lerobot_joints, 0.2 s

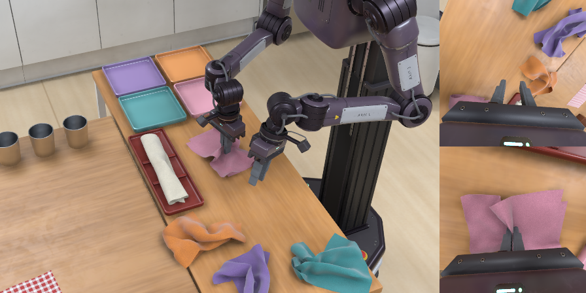R joints 4 1 -28 85 -62 -87 -105, 364 -13 14, 0 0 -100, 26 -97 0, 2. L joints -22 10 -2 125 -15 -85 -38, 392 231 124, 30 9 -95, 82 48 31, 30. Torso joints 791. Base. Camera 1023 1300 1339, -33 -67 -67, -91 42 3
{"right_j1.pos": 4.4, "right_j2.pos": 1.1, "right_j3.pos": -28.3, "right_j4.pos": 85.3, "right_j5.pos": -61.9, "right_j6.pos": -86.8, "right_j7.pos": -104.8, "right_grip.pos": 2, "left_j1.pos": -21.8, "left_j2.pos": 10.1, "left_j3.pos": -2.3, "left_j4.pos": 124.7, "left_j5.pos": -15.2, "left_j6.pos": -84.9, "left_j7.pos": -37.7, "left_grip.pos": 27, "t1.pos": 791.2, "forward.pos": 0.0, "left.pos": 0.0, "turn_left.pos": 0.0}

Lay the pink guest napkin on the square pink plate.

{"right_j1.pos": 4.7, "right_j2.pos": 1.5, "right_j3.pos": -28.9, "right_j4.pos": 84.9, "right_j5.pos": -61.5, "right_j6.pos": -86.3, "right_j7.pos": -104.6, "right_grip.pos": 2, "left_j1.pos": -21.8, "left_j2.pos": 10.1, "left_j3.pos": -2.3, "left_j4.pos": 124.7, "left_j5.pos": -15.2, "left_j6.pos": -84.9, "left_j7.pos": -37.8, "left_grip.pos": 27, "t1.pos": 791.0, "forward.pos": -0.1, "left.pos": -0.1, "turn_left.pos": 0.0}
